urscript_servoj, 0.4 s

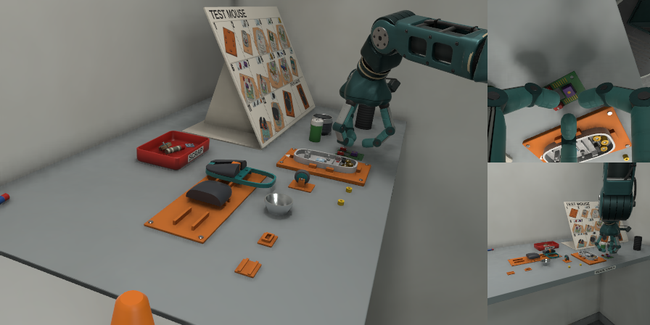R joints 78 7 86 -16 -57 -154, 139 -404 25, 1 0 -100, 17 99 0, 24, tips 0 -20 136, 18 10 136, -18 10 136. Torso joints 814. Base. Camera 633 317 307, -31 -87 -38, -95 30 8
servoj([1.3697, 0.1271, 1.5087, -0.2733, -0.9903, -2.6890])
rq_move(213)
set_thumb([0.000, -0.020, 0.136])
set_index([0.018, 0.010, 0.136])
set_middle([-0.018, 0.010, 0.136])
set_torso([0.814])
set_base([0.000, 0.000, 0.0000])

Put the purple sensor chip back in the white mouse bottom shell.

servoj([1.3756, 0.1279, 1.4850, -0.2756, -0.9652, -2.6872])
rq_move(214)
set_index([0.018, 0.011, 0.136])
set_middle([-0.018, 0.011, 0.136])
